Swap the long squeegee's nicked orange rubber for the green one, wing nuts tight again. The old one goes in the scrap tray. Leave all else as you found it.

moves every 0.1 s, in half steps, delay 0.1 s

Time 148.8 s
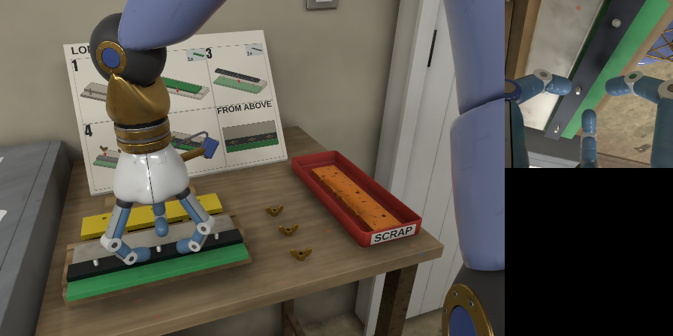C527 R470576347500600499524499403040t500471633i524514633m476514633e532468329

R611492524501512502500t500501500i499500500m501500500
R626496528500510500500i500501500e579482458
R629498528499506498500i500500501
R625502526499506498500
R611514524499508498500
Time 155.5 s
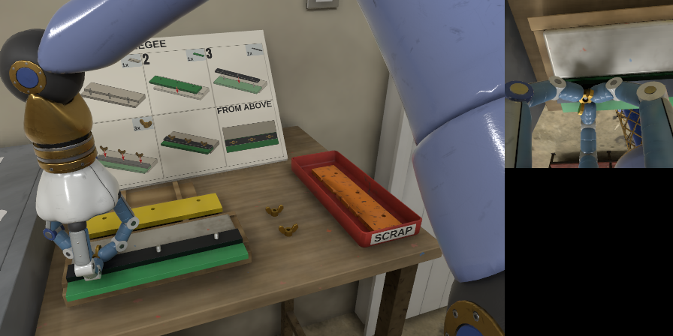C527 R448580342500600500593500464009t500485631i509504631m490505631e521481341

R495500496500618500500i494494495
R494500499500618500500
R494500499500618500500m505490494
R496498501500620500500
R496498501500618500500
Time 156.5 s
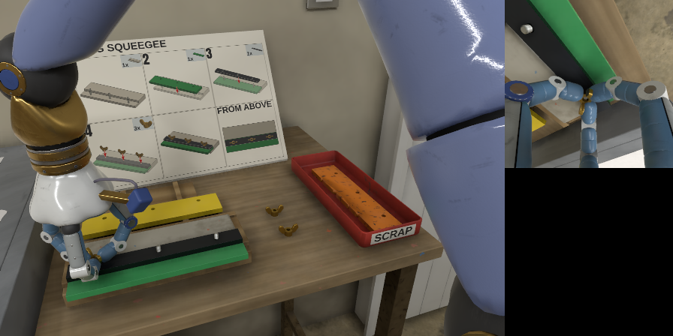C527 R446580342500600501420501440009t500485631i510503631m490505631e509469324

R501498504498618501500
R501498504500618500500
R502498503500618500500
R502498503500618500500
R504500502500618500500
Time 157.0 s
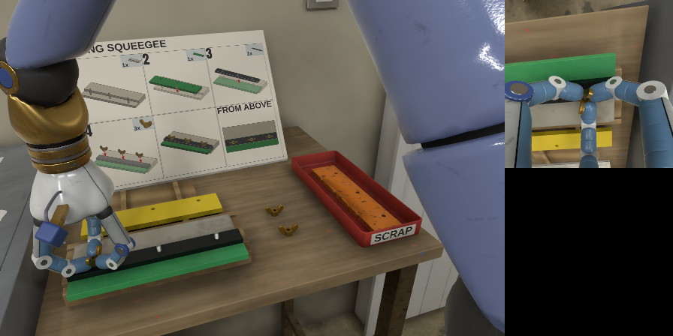C527 R446580343500600500414500550009t500484632i510503631m490505631e503465315

R503498500500618500500
R503498500500618500500
R502498499500620500500
R502498499500618500500e487498480
R502498499500616500500
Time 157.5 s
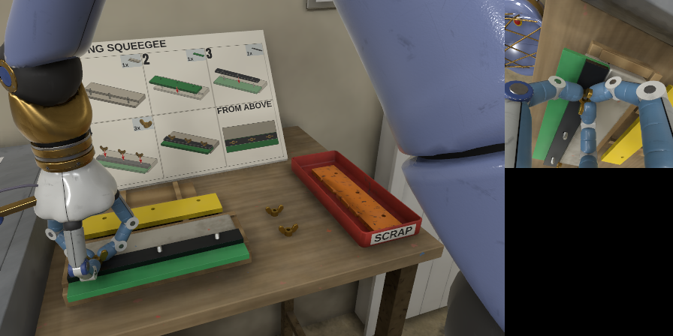C527 R447580343500600499493501600009t500484632i509503631m490505631e499464310

R502498499502618499500
R502498499502618499500
R499498498500610500500t500507495i496497496m505494495
R499498498500578500500t500503499i498499499m501497499
R497498500502540499500t500499500i501500500m499500500
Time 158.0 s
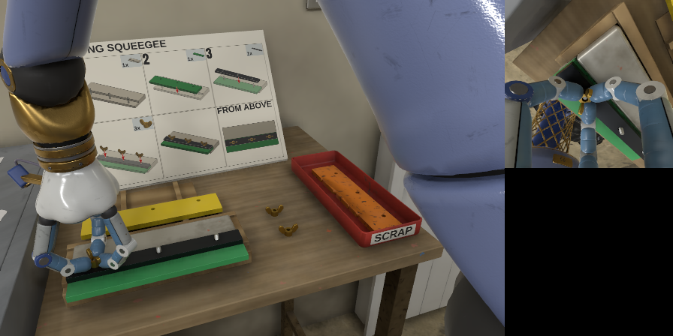C527 R448580343499600499587501550009t500485631i509503631m490506631e494464303

R497498500502514499500t500498500m499500500
R499500498500496500500t500497500i502500500m499500500
R499500498500454500500t500497500i503501500m498499499
R498500501500410500500t500494500i507504500m494502499
R497500500500386500500t500489501i515509500m487506500
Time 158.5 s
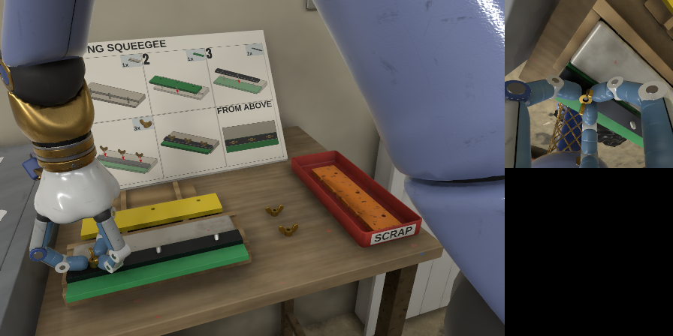C527 R448579343500600500581500558015t500481632i511506632m488507632e495464304

R497500500500382500500t500492501i517509500
R497500500500382500500i515508500m492505501
R498500501500382500500i504503501m497502501e520502530
R500500503500384500500i498500501
R500500500500386500500
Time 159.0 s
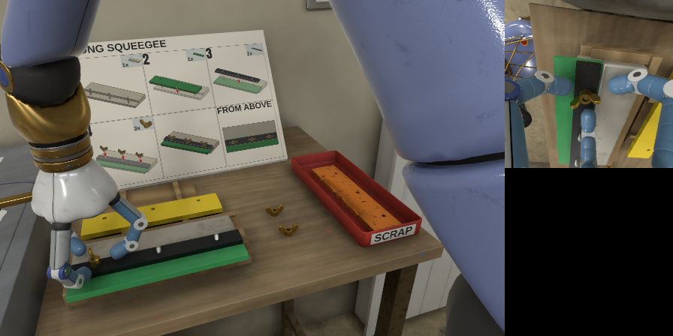C527 R447580343500600500499500600042t500472633i528515632m476513632e499464309

R499500498500384500500
R499498498500384500500i498499500
R500500500500384500500
R500500500500384500500
R500500500500384500500
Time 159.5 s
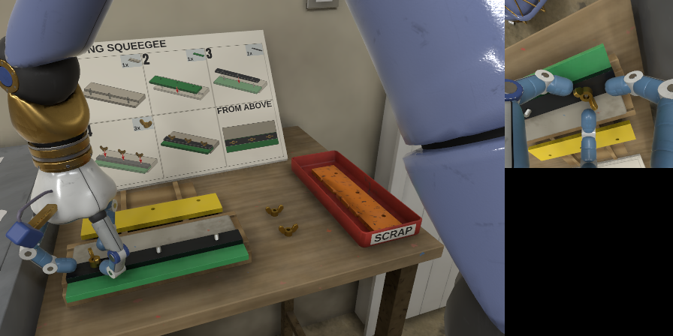C527 R446580343500600500408500540039t500472633i524514633m476514633e504466317

R500500500500384500500
R500500497499384498500e522514533
R500500497499384498500
R500500500500384500500
R500500500500384500500
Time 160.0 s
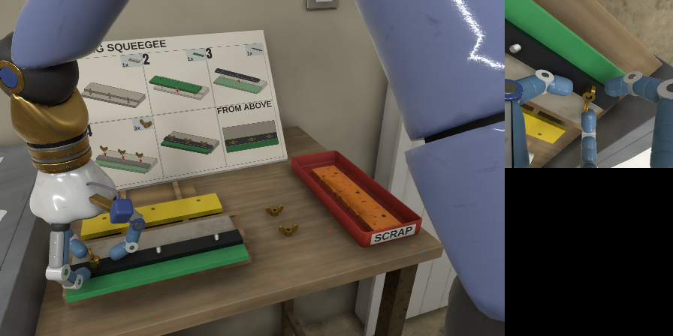C527 R446580343501600500420500440039t500472633i524514633m476514633e510469325

R500500500500384500500
R499500498500384500500
R500500497500384500500
R500500497500382500500e525526536
R502500499500384500500
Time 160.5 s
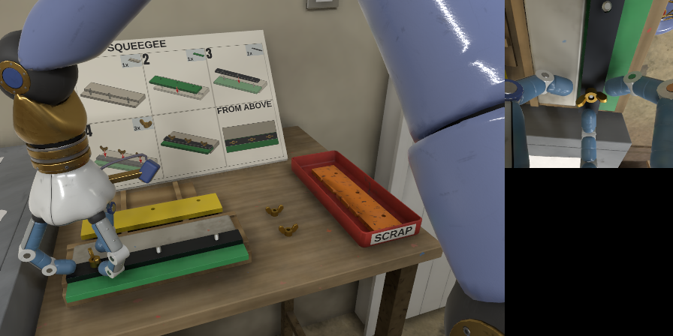C527 R446580342500600500503500400039t500472633i524514633m476514633e514473331

R502500499500384500500
R502500499500384500500
R500500497500390500500t500503500i498499500m503499500
R502500499500424500500t500508500i493496500m508496500
R500500500500460500500t500512500i490494500m511494500
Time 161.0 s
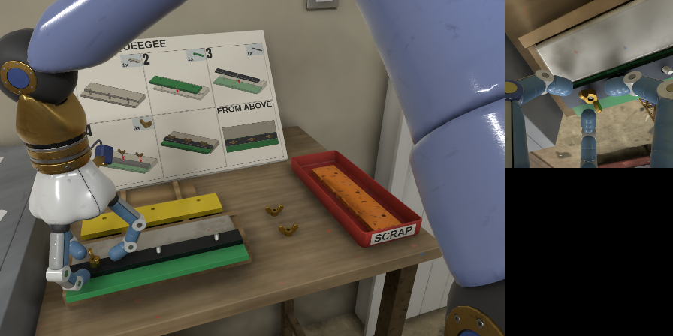C527 R447580342500600501588500452038t500473633i523514633m476513633e519480339

R500500500t500511500i490494500m511494500
R500500500498496501500t500509500i495497500m505497500
Rt500501500i495497500m505497500
Rt500502500i499500500m500500499
R500500500500508500500t500499499i497498498m504498498
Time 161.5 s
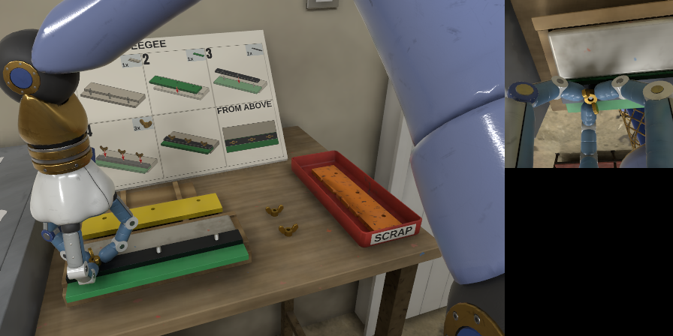C527 R447580342499600500595500469014t500487633i514508633m487508633e520482341

R500500500500548500500t500502497i494497495m506497495
R498500501500590500500
R498498501500612500500t500503498i494497496e482476473
R497496502500616500500t500503498i493496496m505497497
R498498504500616500500i492496495m506497496
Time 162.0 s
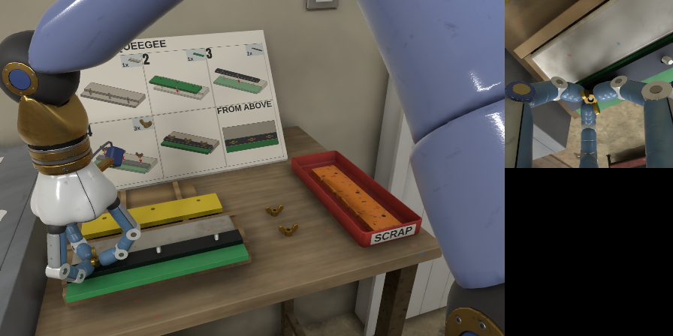C527 R447580342500600500557500418011t500486631i513507632m489506631e517477335

R500498503500616500500t500504497i491496494m507496495
R500498503500618500500
R500498503499618498500i490496494
R500498503500618500500
R501498502500616500500
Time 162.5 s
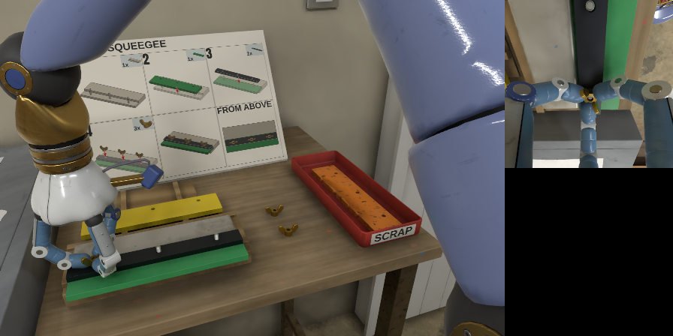C527 R446580343500600500457500410009t500487631i513506632m491505631e511470327

R501496502500614500500i491496494
R501498502499618498500m506498496
R501498502500618500500e484488475
R503498500500616500500
R503498500500616500500
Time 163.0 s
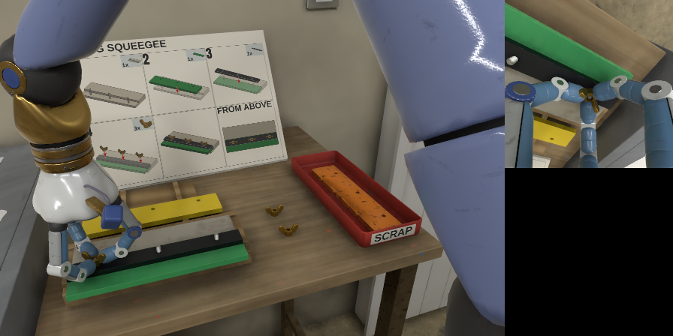C527 R447580343500600500402500482009t500487631i513506632m491504631e507467321

R502498499500616500500
R502498499500616500500
R502498499500618500500
R502498499500616500500
R500496497500616500500
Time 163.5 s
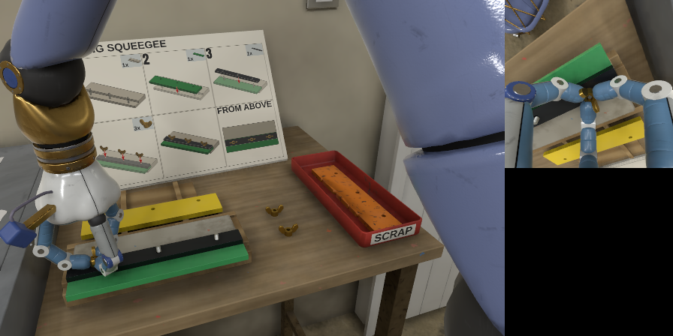C527 R448580343500600500445500583009t500487631i513506632m491504631e501465312

R500496497500616500500
R500498497500618500500
R499496498500618500500
R499496498500616500500e486498481
R497498500500616500500
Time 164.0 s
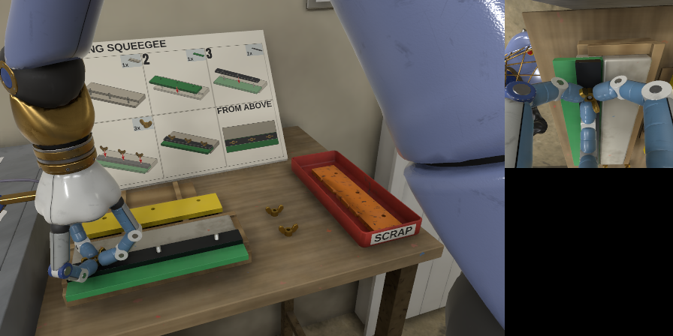C527 R448580342499600500545500590009t500487631i513506632m491505631e497464306

R497498500500610500500t500503498i494496496m504498497
R497496500500576500500t500501499i498499499m502499499
R498496501500540500500t500499500i501500500m500501500
R498498501500516500500t500498500i501501500m499501500
R498498501500496500500t500498500i501501500m499501500
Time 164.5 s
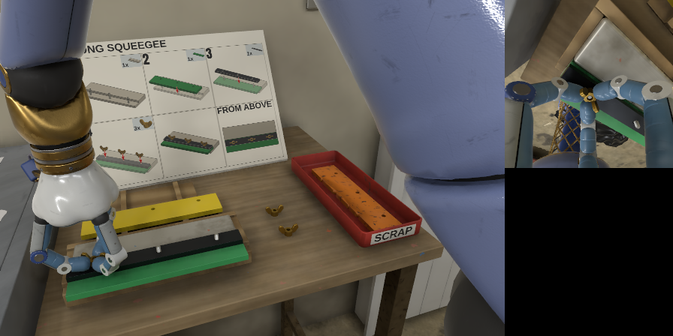C527 R448580342499600500591501542011t500486631i513507633m490505631e494464303

R501498502500452500500t500497500i502501499m498501499
R502498503500410500500t500494500i505503499m494504499
R502500503500388500500t500488501i509506500m487508500
R502500503500384500500t500490501m487511500
R502500503500382500500m488511501
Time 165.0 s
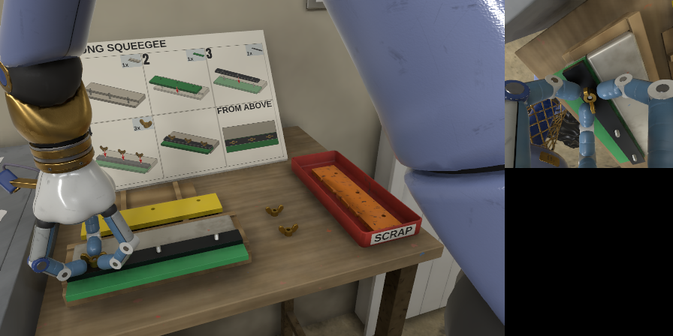C527 R447579342499600500559501581024t500480631i518510632m483507631e496464305

R500500503500382500500m495505501
R498500501500382500500m501500501
R500500500500382500500m503497501
R500500500500382500500e520506530
R500500500500384500500
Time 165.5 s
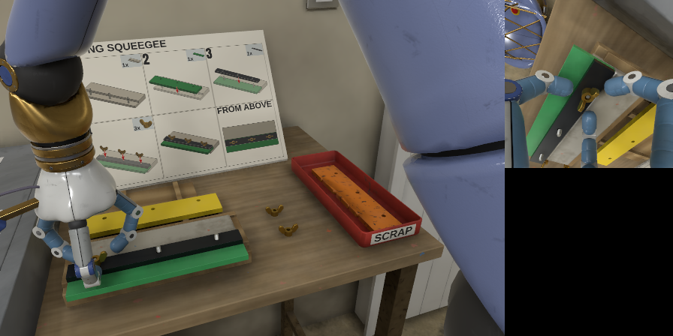C527 R447579343499600500459500591040t500473632i523514633m475515632e501464311

R500500500500384500500
R500500500500384500500m501500500
R499500498500384500500
R500500500500386500500
R502500499500384500500e521514532
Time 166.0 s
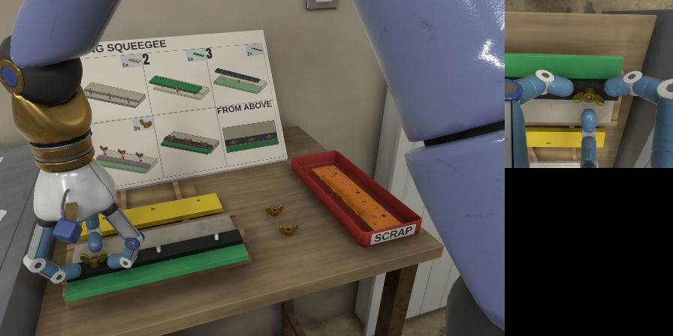C527 R447580343500600500400500509039t500473632i524514633m476514633e506466318

R502500499500384500500
R500500500500384500500
R500500500500384500500
R500500500500384500500
R502500499500384500500
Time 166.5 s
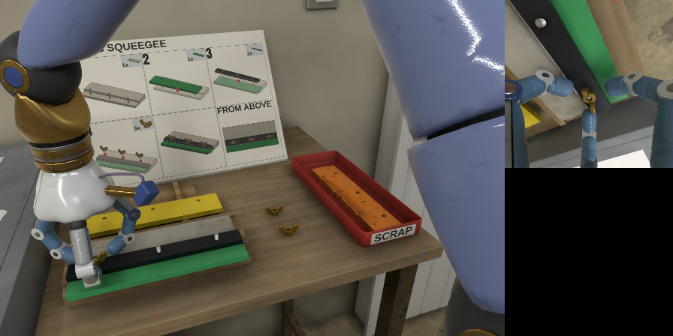C527 R447580342500600500452500412038t500473632i524514633m477514633e512471328

R503500500500382500500e524524535
R501500502500384500500
R501500502500384500500
R498500501500386500500
R500500503500384500500
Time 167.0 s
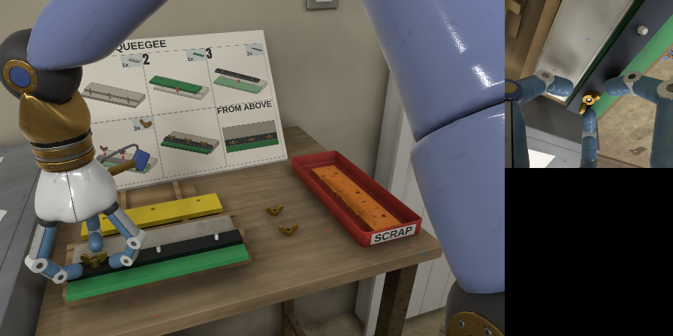C527 R447579342500600500553500415038t500473632i524514633m477514633e518477336

R500500503501390502500t500502500i498499500m502498500
R498500501501422502500t500508500i493496500m507496500
R500500500500460500500t500511500i490494500m510494500e509516516
Rt500510500i490494500m511494500
Rt500509501i495497500m505497500
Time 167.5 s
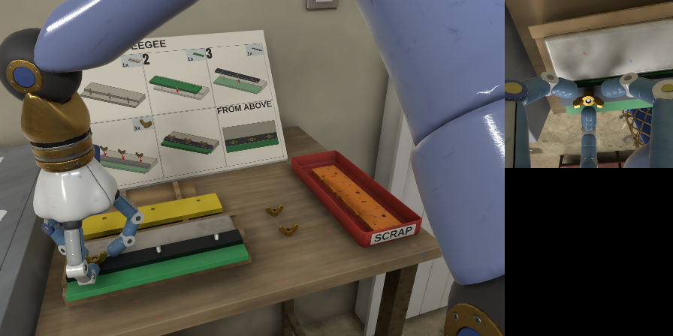C527 R447580343500600500595500468023t500481632i517510633m483510633e521482341

R500500500500500500500t500501501i495497500m505497500
Rt500502500m500500499
Rt500499499i498499499m503498498
R501500502500508500500t500503497i496498496m506496495
R502500499500546500500t500505496i493496494m510494494
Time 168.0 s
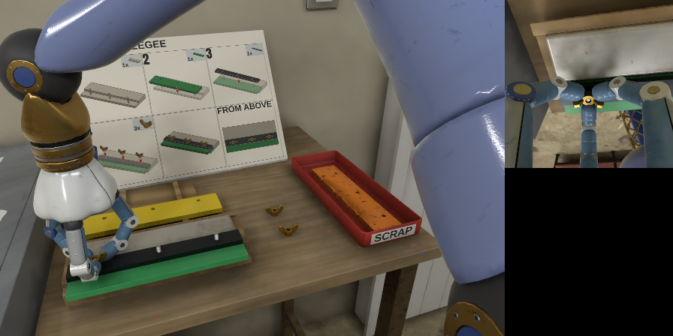C527 R447580343500600500595500469013t500486633i511506633m486508633e520482341

R502498499500590500500i493496494m510494493
R502498499500614500500t500505498i492497496m510494494
R502498499500616500500
R500498497500616500500t500504498i492499496
R500498497500618500500
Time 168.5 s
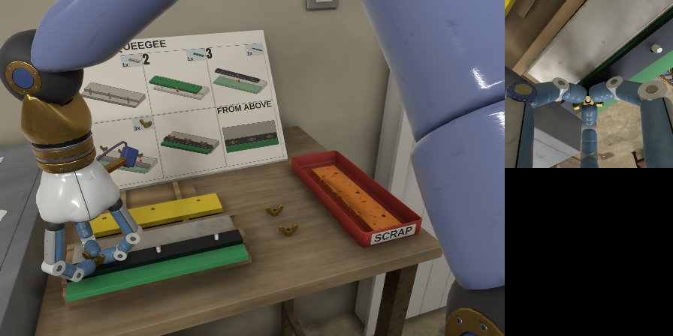C527 R447580342500600500540500408009t500488631i510503631m488508633e516475333

R500498497500618500500m509493493
R500498497500618500500i492500495
R499498498500616500500e481482472
R499500498500618500500
R499500498500616500500
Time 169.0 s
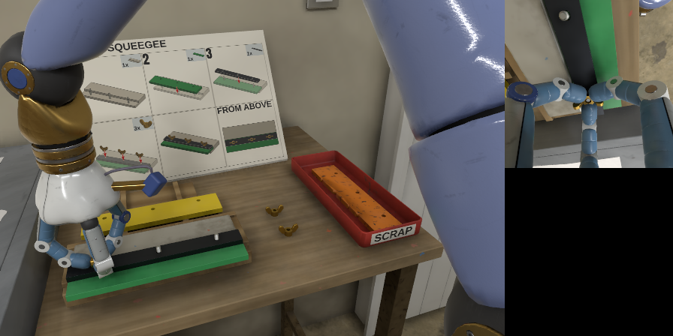C527 R447580342500600500439500420009t500488631i510503631m488507632e511469325

R497498500500616500500i491501496
R497498500500616500500
R497498500500616500500
R497500500500616500500
R497498502500616500500
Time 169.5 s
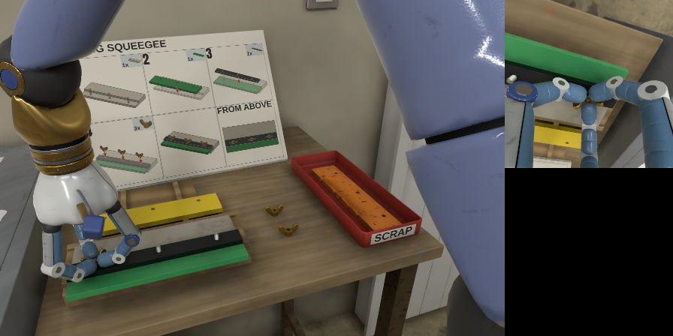C527 R447580342500600500401500513009t500488631i510503631m488507632e505466317

R497498502500616500500
R497498502500616500500i491502495m509493493
R497498502500616500500
R498498504500616500500e487498482
R500498503500616500500
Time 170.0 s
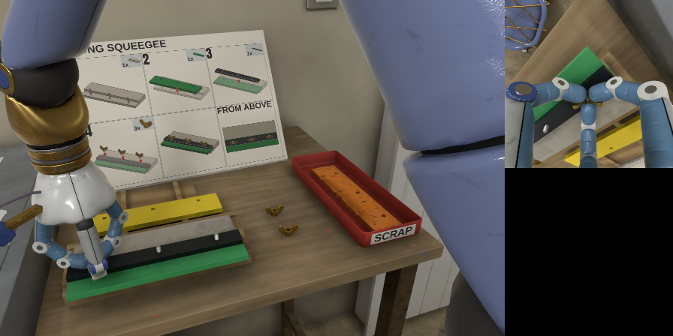C527 R447580342500600500453500588009t500488631i510504631m487507632e500465312

R500498503500618500500
R500498503500616500500
R500498503500616500500
R501498502500616500500
R501498502500610500500t500503498i494500497m508495495
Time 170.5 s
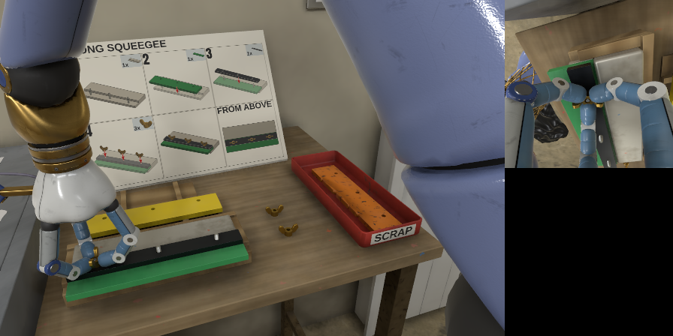C527 R447580343500600499554501584009t500488631i509504631m487507633e496464306

R503498500502578499500t500501500i498500499m503498499
R501498502502540499500t500499500i501500500m499500500
R500498500500516500500t500498500i501501500
R500498500500496500500t500497499i501502499m499500499
R502500499500454500500t500497500i502502500m498501499
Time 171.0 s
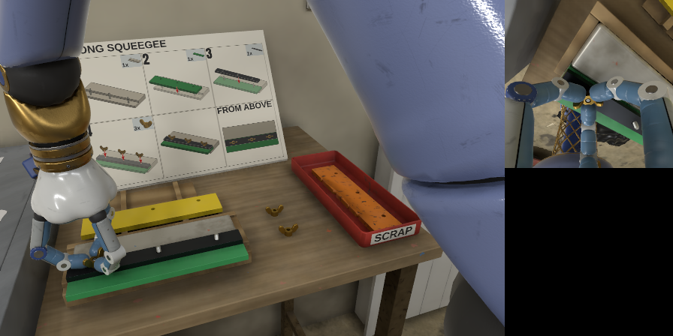C527 R447580343499600500592501540012t500487631i511504632m485508633e494464303

R502500499500410500500t500494500i506505500m496503499
R502500499500388500500t500489501i512508500m491506499
R500498497500384500500t500488502i511507501m492505500
R500498497500384500500t500489502i508505501
R500500500500384500500t500492501e522502529
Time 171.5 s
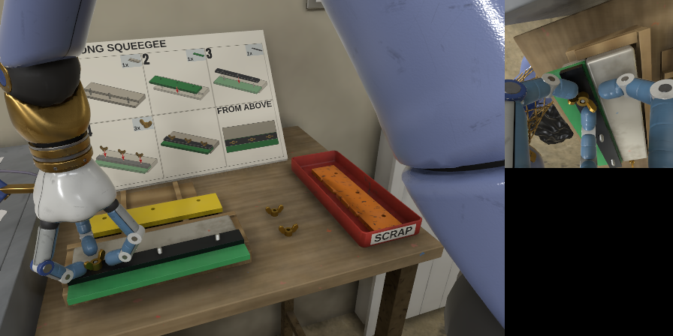C527 R447579343500600500531500595035t500474633i521512632m477513632e498464307

R500500500500382500500t500495500
R500500500500384500500t500501499
R500500497500384500500t500503500
R500500497500384500500t500504500
R502500499500384500500
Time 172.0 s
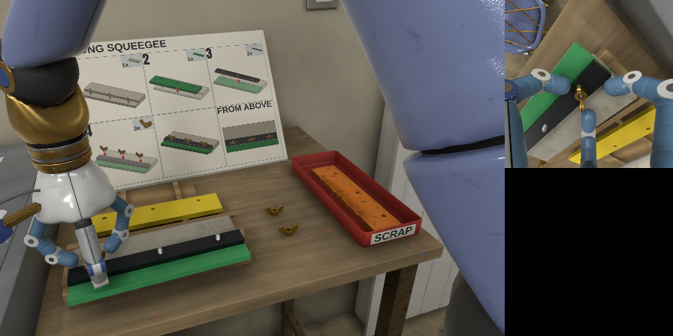C527 R447580343500600500440500580040t500470633i523513632m476513633e502465313

R502500499499386498500
R502500499499386498500
R500498500500384500500
R500498500498384501500e525512534
R502500499500384500500
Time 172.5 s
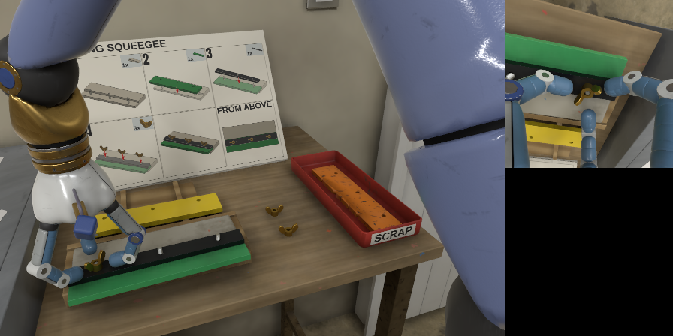C527 R446579342500600500403500477039t500472633i523513632m476513633e508467321

R503500500500384500500
R502500499500384500500
R501500502500384500500
R501500502500386500500
R502500499500384500500
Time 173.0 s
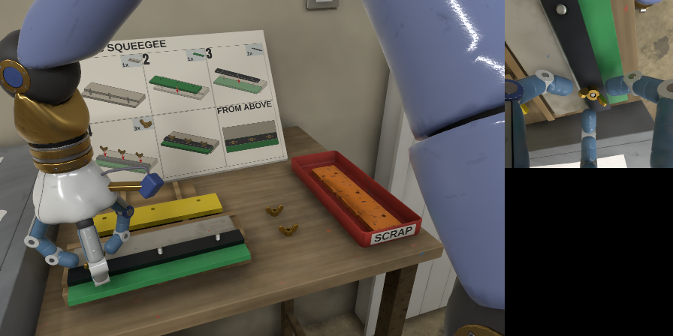C527 R447579342500600500462500408039t500472633i524513633m476513633e512470328

R502500499500384500500e525526536
R503500500500382500500
R501500502500384500500
R501500502500386500500
R501500502500390500500t500503500i497499500m503499500
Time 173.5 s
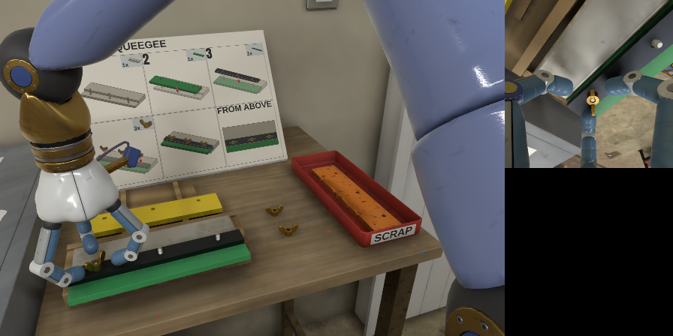C527 R447579342500600500569500428039t500473633i524513633m476513633e519478338

R501500502500422500500t500508500i493496500m501500500
R500500500500460500500t500512500i490494500
R500500500500486500500t500510500i490494500m499501500
R500500500t500509500i495498500
Rt500496499i499500498m502499499
